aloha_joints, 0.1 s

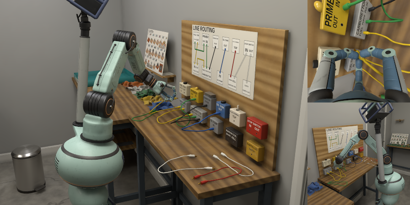R joints -48 31 104 -78 59 -49, 495 275 139, 72 -38 -58, -52 27 -81, 8, tips 0 -9 131, 13 5 132, -11 7 132. Torso joints 280. Base. Camera -290 -1508 714, 33 90 -29, 94 -35 -2
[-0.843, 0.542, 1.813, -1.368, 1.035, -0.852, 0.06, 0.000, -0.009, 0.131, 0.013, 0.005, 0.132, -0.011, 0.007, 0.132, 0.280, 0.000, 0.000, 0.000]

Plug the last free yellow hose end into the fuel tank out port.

[-0.820, 0.494, 1.884, -1.561, 0.897, -0.846, 0.00, 0.000, -0.008, 0.131, -0.002, 0.003, 0.121, 0.002, 0.003, 0.121, 0.280, 0.000, 0.000, 0.000]
